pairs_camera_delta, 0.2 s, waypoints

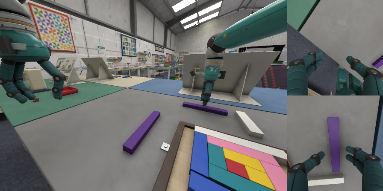R 285 20 443, 0 95 33, 54 -27 80, 53, tips 0 -36 145, 12 35 147, -12 35 147. L -280 -2 263, 0 94 34, 99 -5 14, 57, tips 0 38 145, 12 -36 147, -12 -37 147. Base. Camera 217, 0 -94 -33

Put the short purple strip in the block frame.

R: position x=+0 y=+3 z=+1 rotation rx=+0.1 ry=+0.0 rz=+0.0 grip=+1 thumb thumb_x=+0 thumb_y=+0 thumb_z=+0 index index_x=+0 index_y=+0 index_z=+0 middle middle_x=+0 middle_y=+0 middle_z=+0 | L: position x=+0 y=+0 z=+0 grip=+1 thumb thumb_x=+0 thumb_y=+0 thumb_z=+0 index index_x=+0 index_y=+0 index_z=+0 middle middle_x=+0 middle_y=+0 middle_z=+0 | base forward=+0 left=+0 turn_left=+0.0
